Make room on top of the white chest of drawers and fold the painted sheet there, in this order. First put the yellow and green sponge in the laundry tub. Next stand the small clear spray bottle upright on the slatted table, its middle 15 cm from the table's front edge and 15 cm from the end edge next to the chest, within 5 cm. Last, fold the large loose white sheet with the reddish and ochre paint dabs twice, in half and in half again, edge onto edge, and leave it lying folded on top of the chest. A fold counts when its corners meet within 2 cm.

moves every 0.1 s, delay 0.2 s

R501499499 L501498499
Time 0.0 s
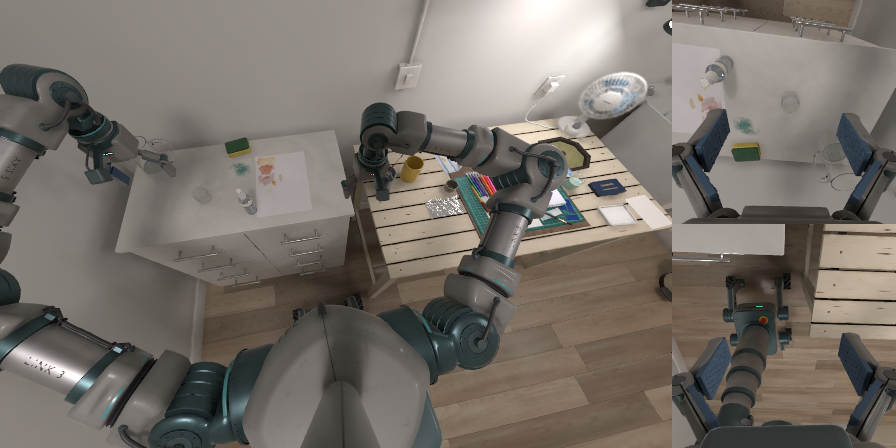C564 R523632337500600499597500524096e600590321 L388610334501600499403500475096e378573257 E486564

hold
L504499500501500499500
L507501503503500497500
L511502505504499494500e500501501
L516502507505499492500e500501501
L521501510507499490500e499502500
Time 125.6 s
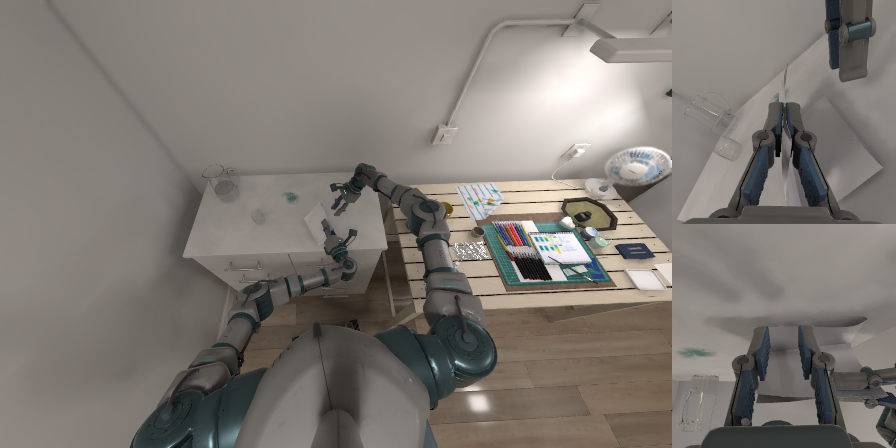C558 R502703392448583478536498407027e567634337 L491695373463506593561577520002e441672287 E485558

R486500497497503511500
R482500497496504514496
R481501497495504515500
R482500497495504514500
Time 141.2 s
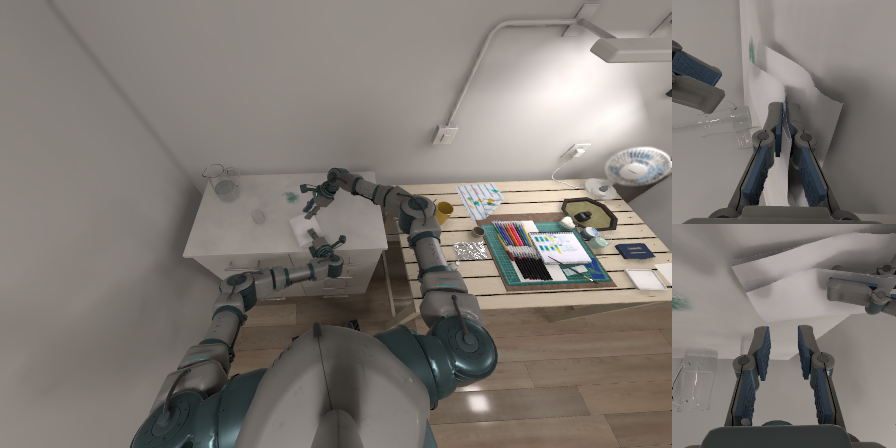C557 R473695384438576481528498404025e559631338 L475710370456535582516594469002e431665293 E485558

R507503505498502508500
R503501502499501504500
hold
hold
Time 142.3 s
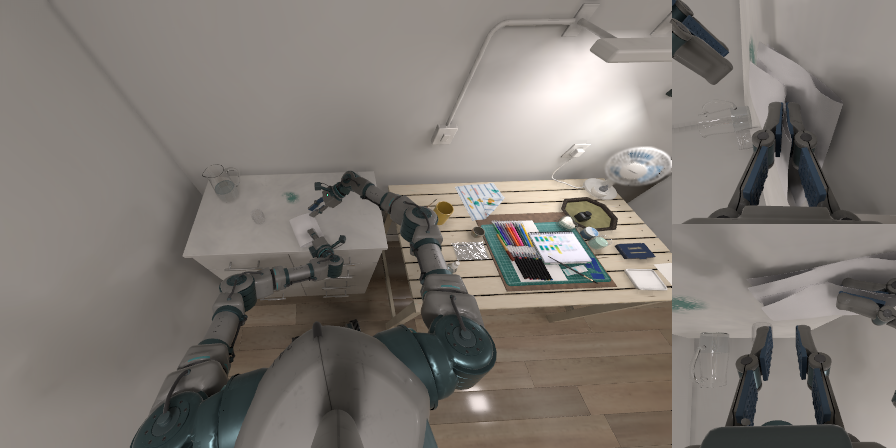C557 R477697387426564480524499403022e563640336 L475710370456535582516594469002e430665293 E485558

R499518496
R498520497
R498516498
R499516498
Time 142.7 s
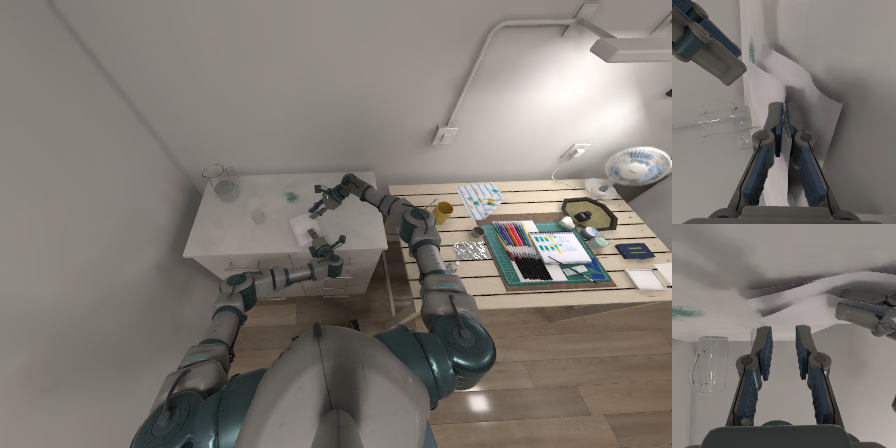C557 R477703387426564480524499403022e560643335 L475710370456535582516594469002e430665293 E485558

R499513498
R500507498
hold
R500499499
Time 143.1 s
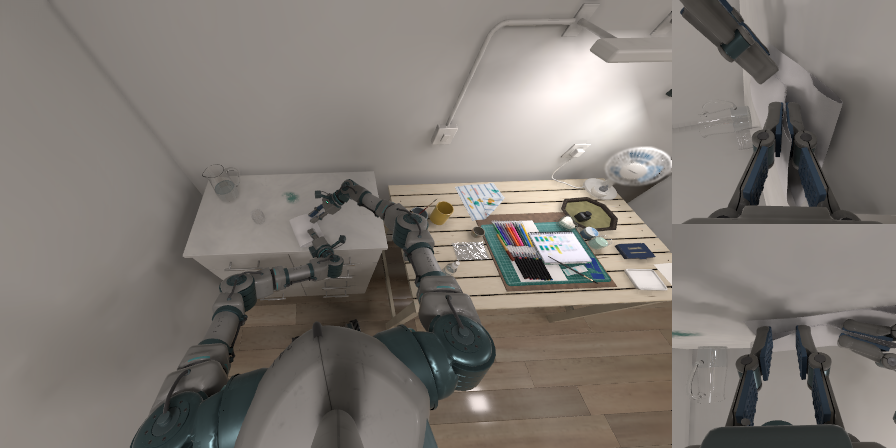C557 R477709387426564480524499403022e557646334 L475710370456535582516594469002e430665293 E485558

hold
hold
R499499498 L498492498503500501500
R499500498 L497483497506500502500
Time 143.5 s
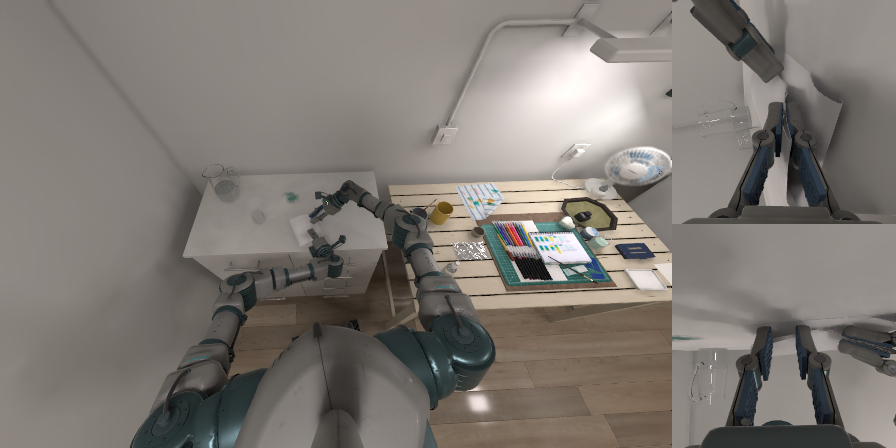C557 R477710387426564480524499403022e557647334 L475710370456535582516594469002e430665293 E485558

L497480497509500504500
L499482498510500505500
L505486502509500505500
L510489505507499504500
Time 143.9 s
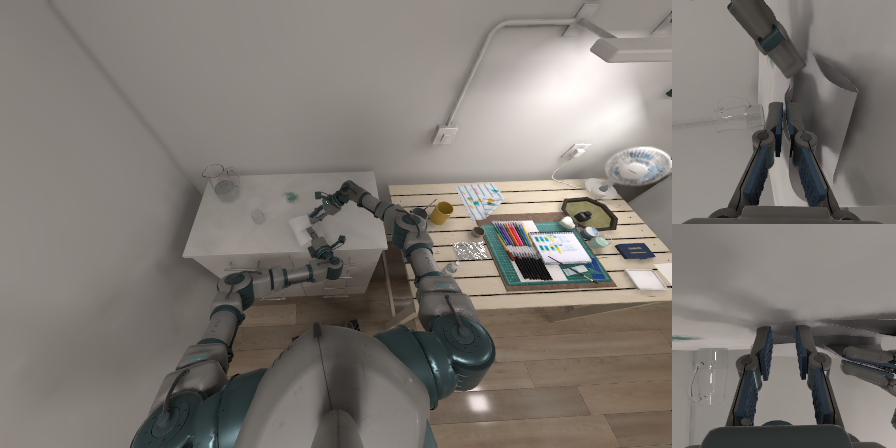C557 R477710387426564480524499403022e557647333 L474704369455525586512597478002e429664293 E485558

L515493506
L516497506500500499500
L510498504
hold
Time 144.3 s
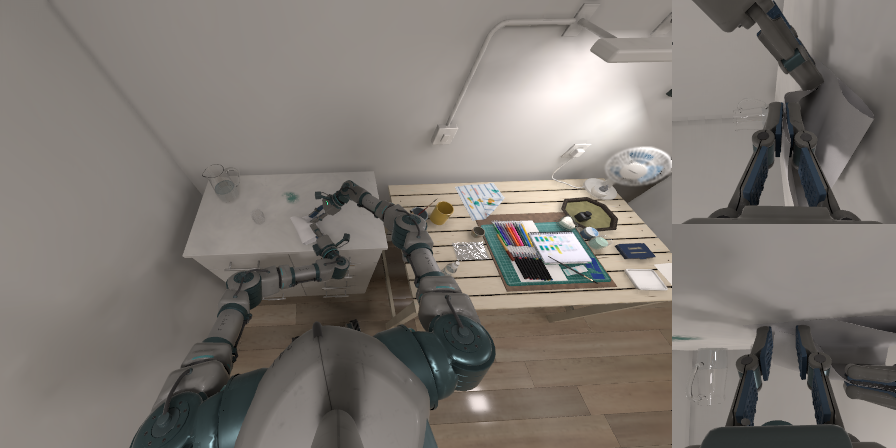C558 R477710387426564480524499403022e557647333 L479701372453517587508599485002e435663294 E485558

hold
hold
R499500498
L496499497
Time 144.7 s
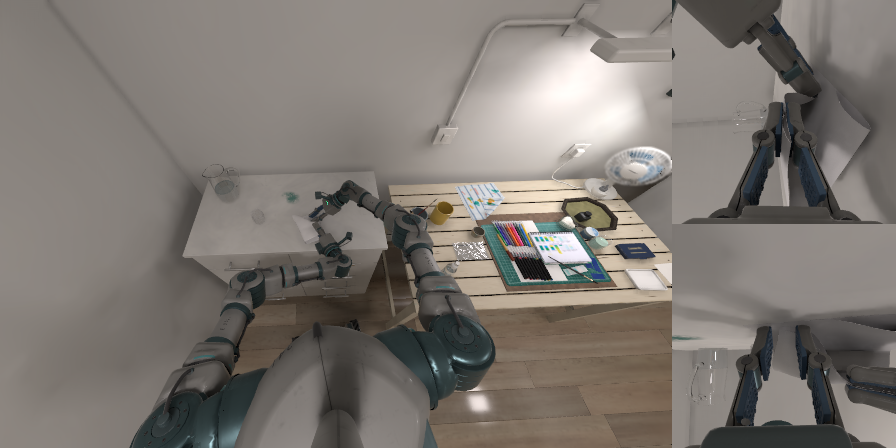C557 R477710387426564480524499403022e557647333 L480701373453518587508598484002e437663295 E485558

L490500494
L484500491501500501500
L481499490502500501500
L483498491503500502500
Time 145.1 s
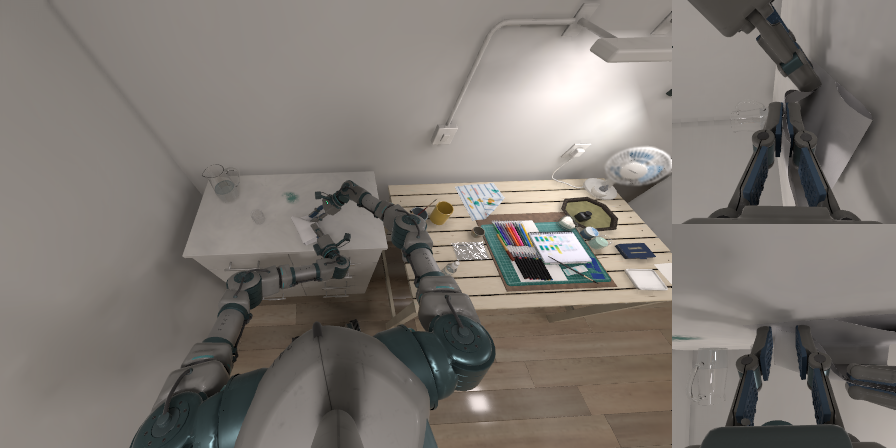C557 R476710387425564480524499403022e556647333 L478701371454518587508598485002e435663294 E485558

L486497492505499503500
L490497494504499502500
L495498496
hold
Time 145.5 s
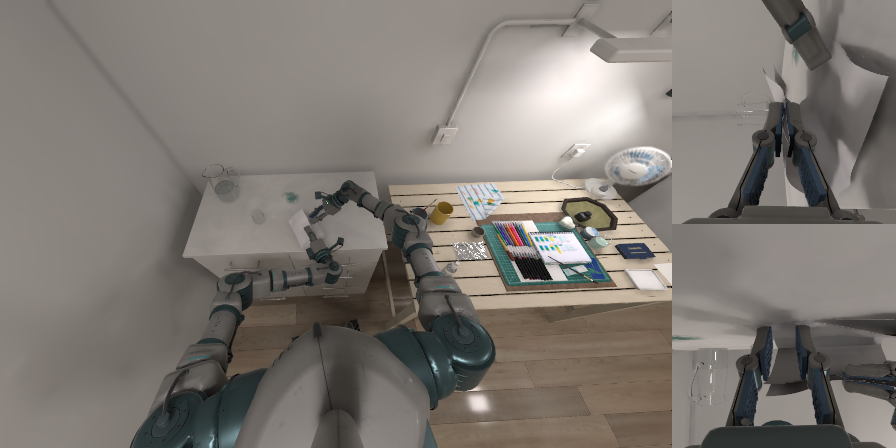C557 R477710387426564480524499403022e557647333 L472701368454512588505599490002e428664293 E485558

hold
hold
hold
hold
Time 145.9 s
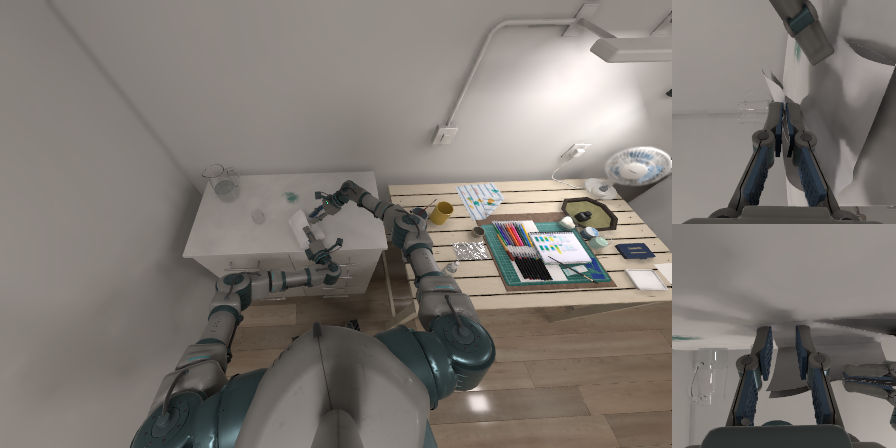C557 R477710387426564480524499403022e557647333 L471700368453511588505599490002e427664293 E485558

L508499504
L518499509498500499500
L521501510495500498500
L519503509494500497500
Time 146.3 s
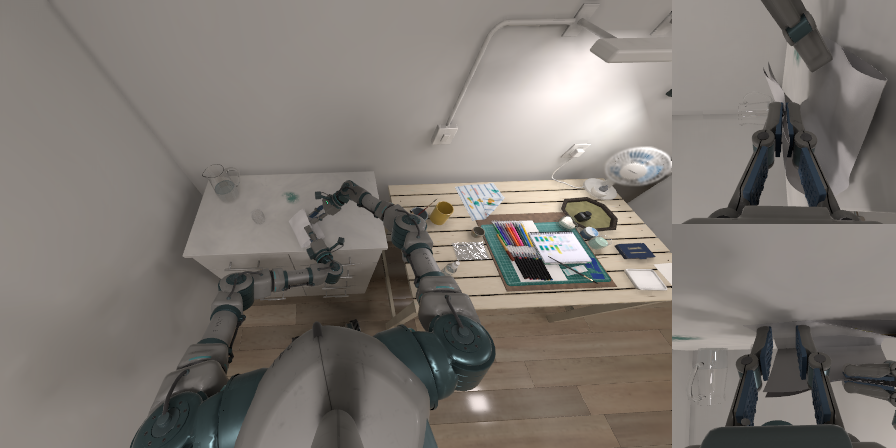C557 R477710387426564480524499403022e557647334 L474701369453511588505599490002e429664293 E485558

L512507506491500495500
L506510502488500493500
L501510500489501494500
L500510499493501496500
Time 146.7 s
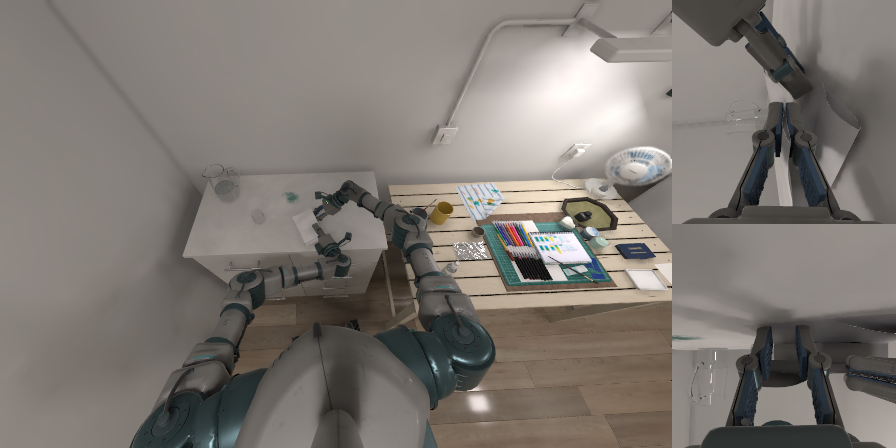C557 R476710387425564480524499403022e557647333 L480704373454524585511597479002e437664294 E485558

L499511499495501497500
L499512499
L499507500
hold
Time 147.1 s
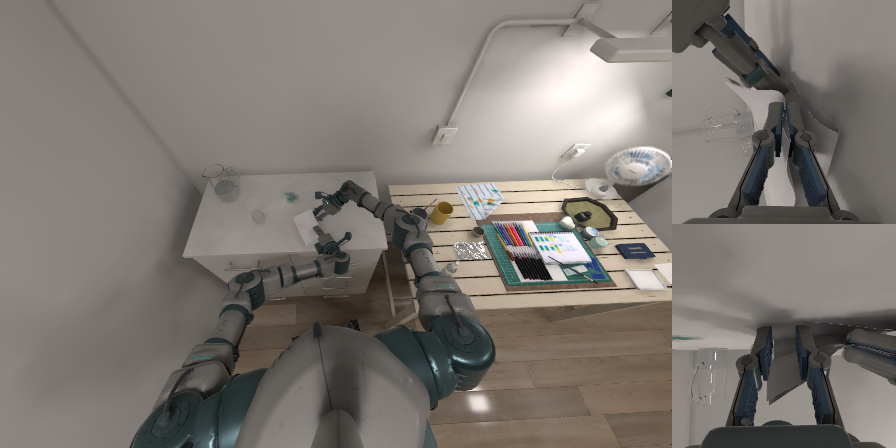C557 R477710387425564480524499403022e557647334 L480709373456535583517594469002e436664294 E485558

hold
R502494500500500497503
R505489502501500495500e499486506
R508487505502499491500e497481506
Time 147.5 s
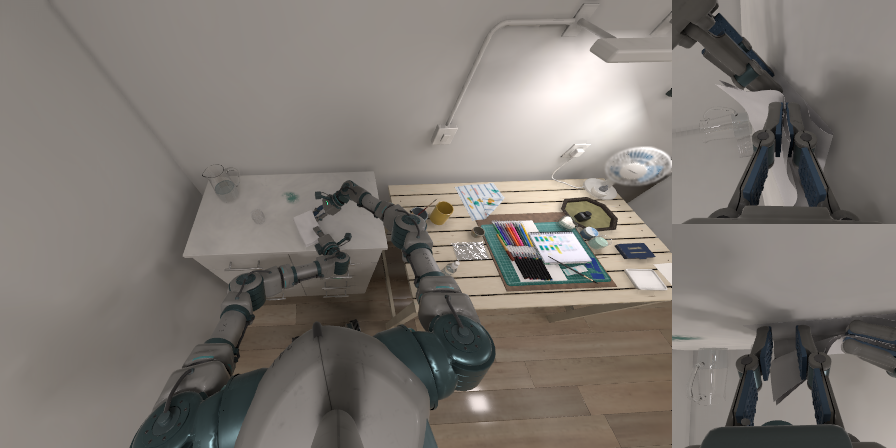C557 R477710387426564481524499403022e557647334 L481710373456535583516594469002e437665294 E485558

R512487506504498488505
R512480505504497485500
R510469505505496483506 L499500499
R504460501505495482500
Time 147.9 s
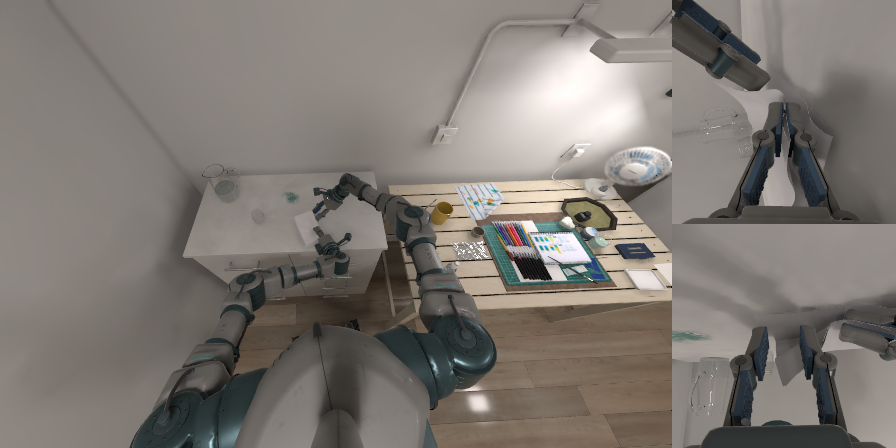C557 R481706389437575482526499403030e558640336 L481710373456535583516594469002e437665293 E485558

R501501498499500500500 L499498499
R501499500500500500500
hold
R499498497500500500496
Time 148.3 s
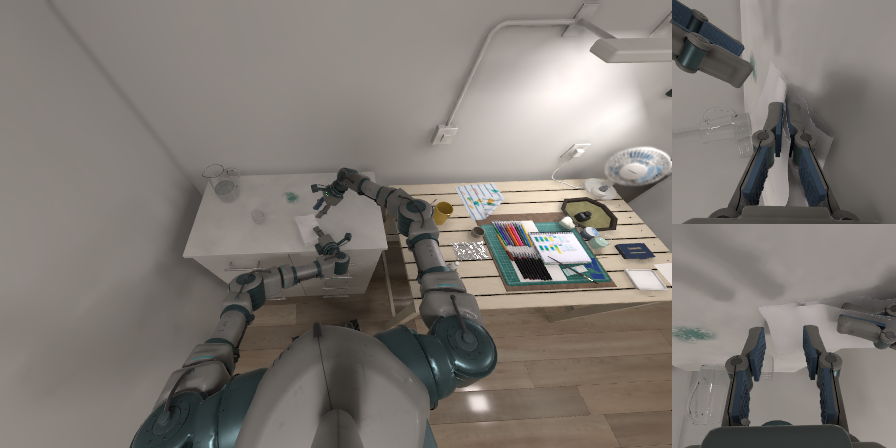C558 R482702390443580483527499404036e558634337 L481710373456536583517593468002e437665293 E485558

R499498497500500500500
R499497498500500500504
R498492496500500498500
R496486493501499494511
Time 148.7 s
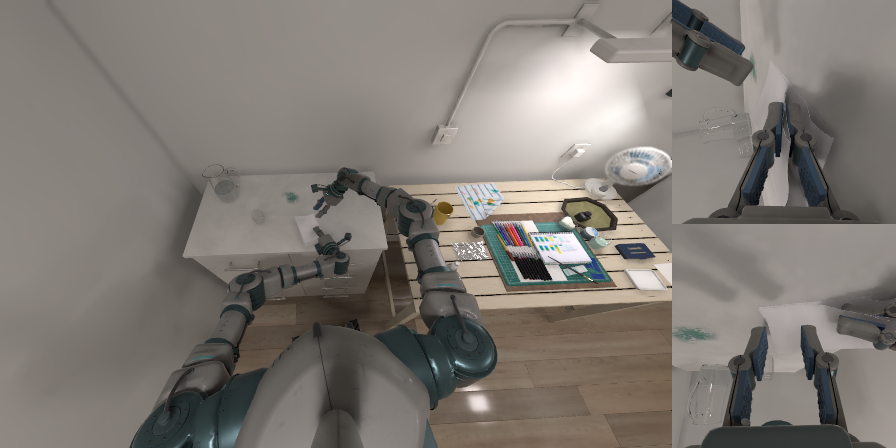C558 R482702390443580483527499404032e558634337 L481710373456536583517593468002e437665293 E485558

R493482490502499492500
R491483487503499491509
R492489487503498489500
R493495489504497488511
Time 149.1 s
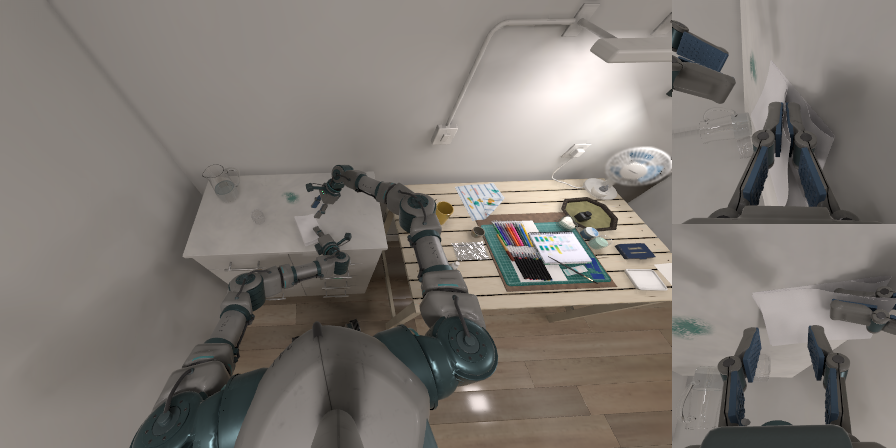C558 R480697387450585484528499404047e559629338 L480710373456536583516593469002e437665293 E485558

R492498489504496488500
R492500488504496488512
R492501486504497488500
R492501486505497488511
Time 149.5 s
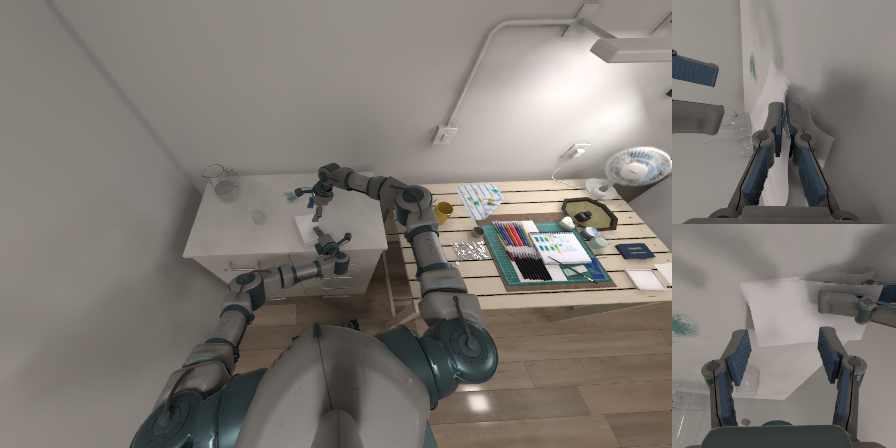C558 R477696383466593487533499405066e554622339 L480710373456536583516593468002e437665293 E485558

R492502487505496488500
R491502488504496488508
R492504487504497489500
R492505488504498490500
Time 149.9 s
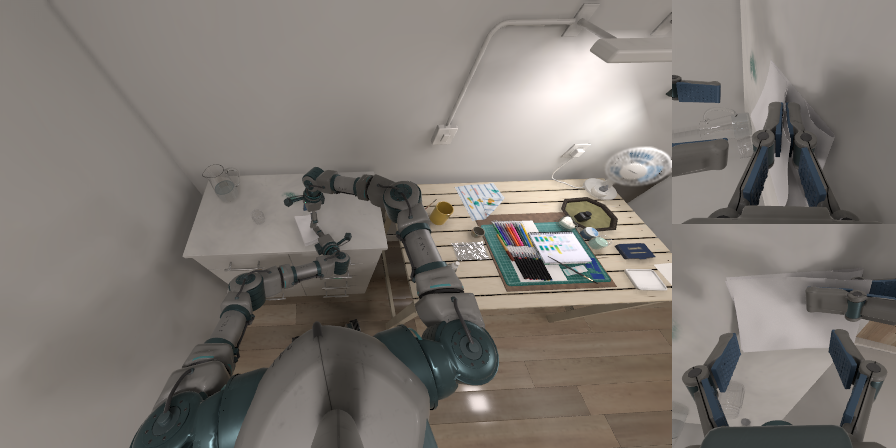C558 R474697378484598492538499407084e546618339 L481710373456536583516593469002e437665293 E485558

R493510489503498491500
R493514490503498494500
R494517493502499497500
R496517496
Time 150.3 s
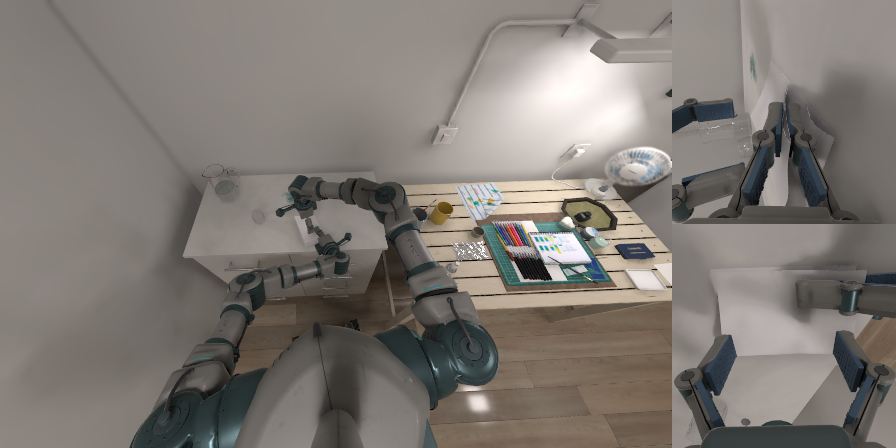C558 R471702373499600497541498409088e537617338 L481710373456536583517593469002e437665293 E485558

R496517496
R495514496
R492510494
R489507493
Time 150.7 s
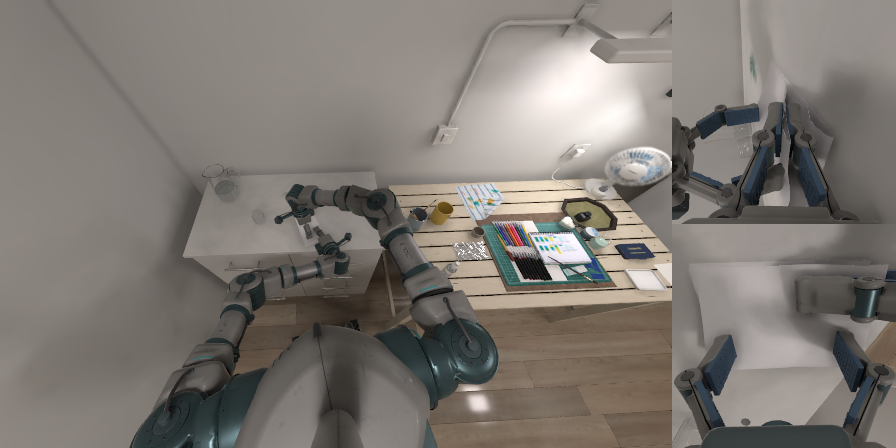C558 R469710372500600498541498409089e533622336 L481710373456536583517593468002e437665293 E485558

R490505494
hold
R494503495500500501497
hold
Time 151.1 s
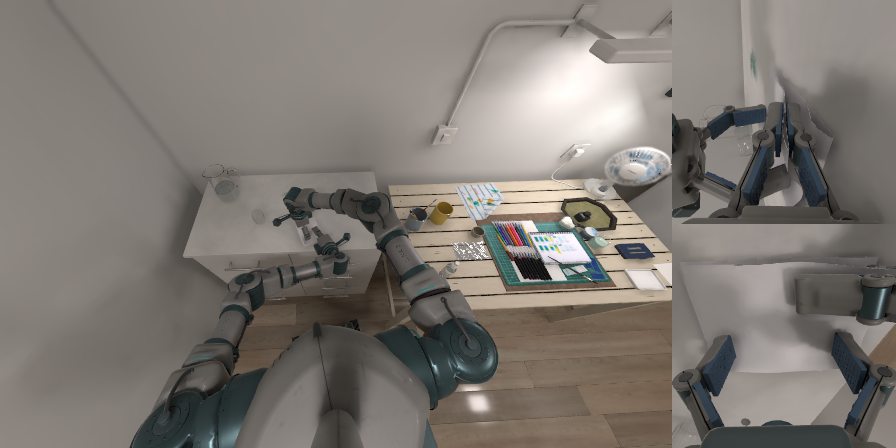C557 R467712372501600498542498409090e529624335 L479710373456535582516594469002e436665294 E485558

R494502495
hold
hold
R497496496
R499490497499501503500
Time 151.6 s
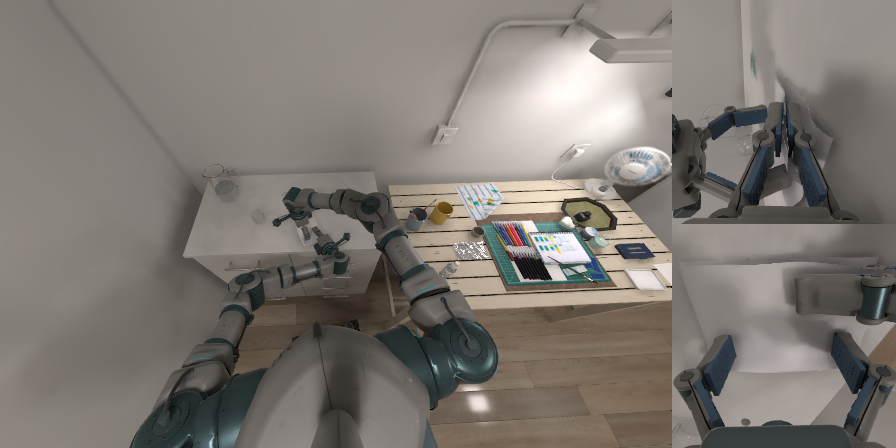C557 R467712371502600498542498409089e529624335 L479710373455535582516594469002e436665294 E485558

R499487498498501506500
R497486497496501509500
R495486495495500512500
R494487494494500514500
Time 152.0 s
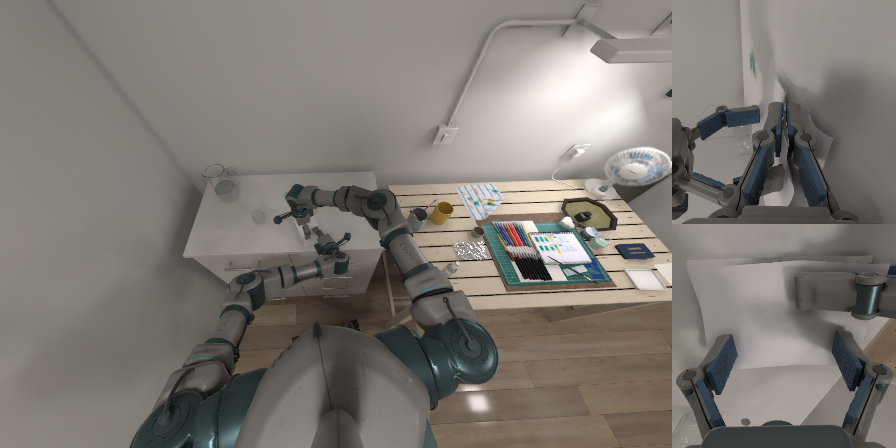C558 R468708371497600497542498409087e533622336 L480710373455535582516594469002e437665293 E485558

R493489494493500514500
R492491494492500514500 L505500500
R491491494493501515500
R490491494493501515500
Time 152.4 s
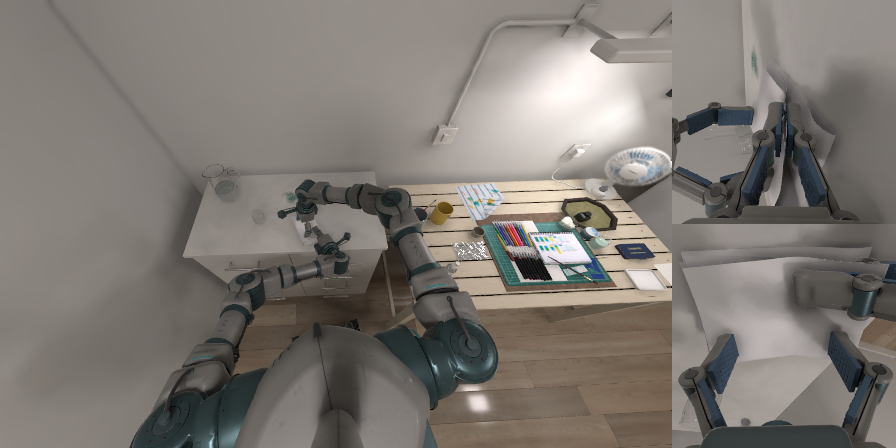C558 R467705371480597489542498409085e542623338 L479710373454535582516594469002e437665293 E485558

R490491493494501512500
R490491493495501509500
hold
R490491494498501504500
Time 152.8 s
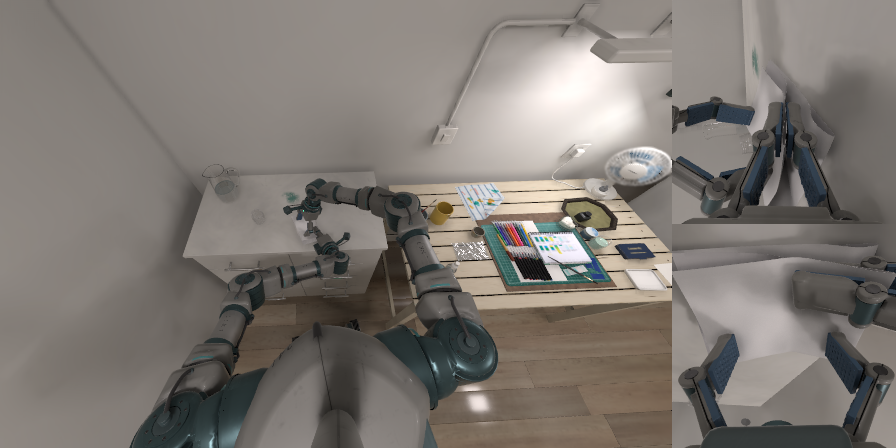C558 R467705371465592482542499409085e548628338 L479709373454535582516594469002e436665293 E485558

hold
hold
hold
R497495496
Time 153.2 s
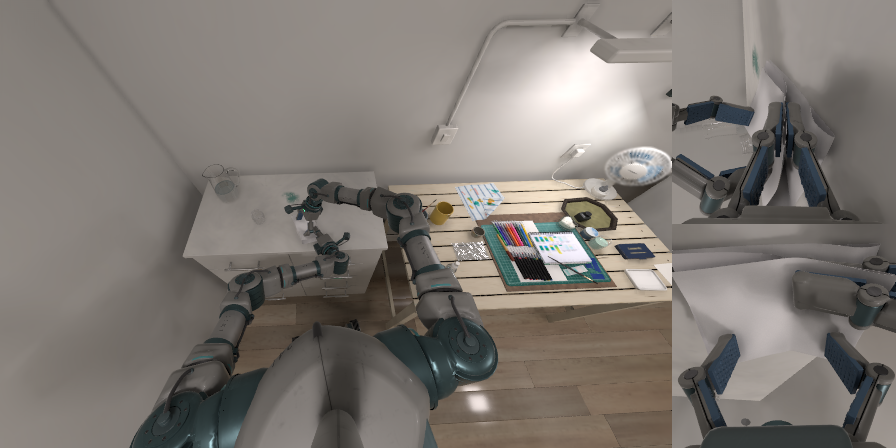C558 R467704371463591482542499409085e550629338 L479709373454534582516594469002e436665293 E485558

R502498498498501502509
R501498498e498501500
hold
hold
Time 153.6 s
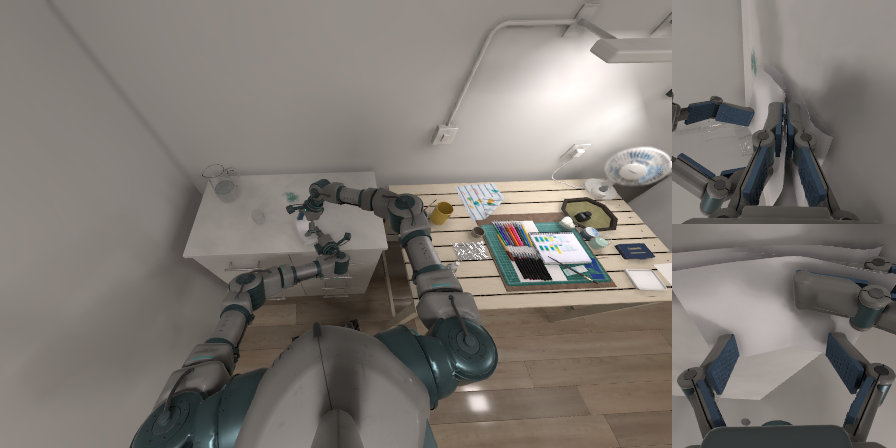C558 R467705371461590481542499409089e551629338 L481710373456535582516594469002e437665293 E485558

hold
hold
hold
hold
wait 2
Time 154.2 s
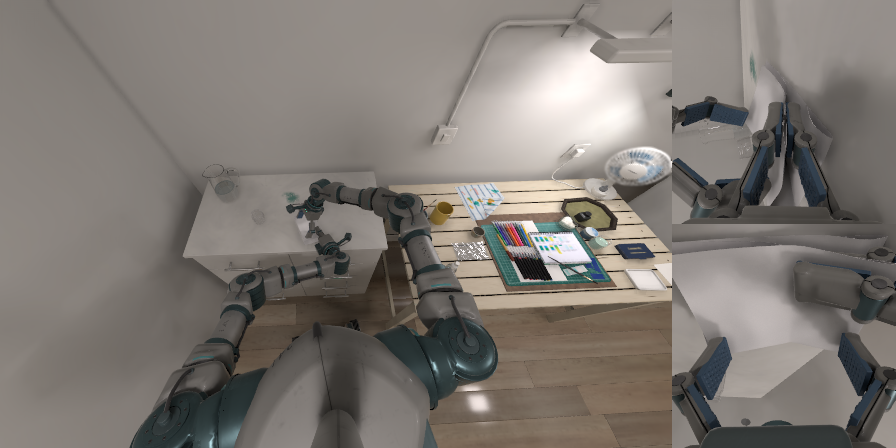C558 R467705371461590480541498409096e551629338 L481710373456536583517593468002e437665293 E485558

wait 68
R498491498
R495484496500500500490
R491484495
R489488494
R492493495
